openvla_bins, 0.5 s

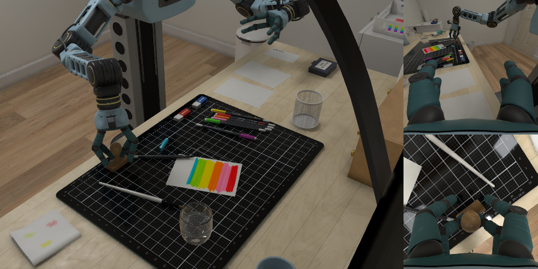R -221 58 1065, 8 95 30, -97 15 -21, 46, tips 19 -32 131, 19 31 131, -19 13 128, -19 -13 128. L 195 -364 1440, -77 52 -37, -62 -45 65, 112, tips 19 66 131, 19 -66 131, -19 -66 131, -19 66 131. Camera 746, 1 -79 -61

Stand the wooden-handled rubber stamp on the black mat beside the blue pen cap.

162 78 151 128 131 131 107 128 128 128 128 128 128 128 128 128 128 128 128 128 128 128 128 128 128 255 128 128 128 128 128 128 128 128 128 128 128 128
